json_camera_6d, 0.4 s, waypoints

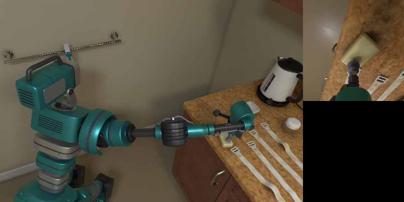R 340 172 1017, -4 70 71, 51 -59 62, 40. Camera 1778, 4 -71 -71
{"arm": {"position": [0.340, 0.172, 1.017], "rotation": [-0.857, -0.389, 0.339, 0.514, -0.595, 0.618], "gripper": 0.040}}

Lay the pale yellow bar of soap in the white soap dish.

{"arm": {"position": [0.340, 0.181, 1.027], "rotation": [-0.857, -0.389, 0.339, 0.514, -0.595, 0.617], "gripper": 0.000}}
